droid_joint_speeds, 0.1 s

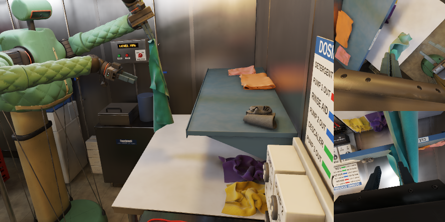R joints 93 60 -94 132 -155 64 80, 763 -197 1357, 90 16 -40, -17 98 0, 43. L joints 107 11 -81 81 81 -102 4, 847 -133 1543, 37 10 -92, -83 -41 -38, 2. Torso joints 907. Base. Camera 1308 -1340 1646, -30 89 -34, 95 30 -8

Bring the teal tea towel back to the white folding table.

[-0.12, -0.15, 0.04, -0.19, -0.20, 0.04, 0.11, 0.61, 0.00, 0.00, 0.00, 0.00, 0.00, 0.00, 0.00, 1.00, 0.000, 0.000, 0.000, 0.00]
